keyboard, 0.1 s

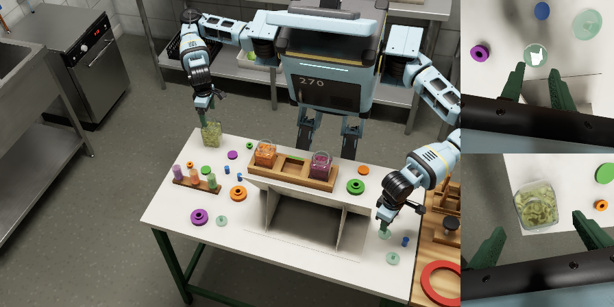R -227 1248 1333, 0 100 0, -27 0 -96, 96. L 380 1334 827, 0 100 0, -66 0 -75, 34. Base. Camera 1410, -8 74 66, 99 11 0

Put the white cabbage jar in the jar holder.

R> f11 w1 q1
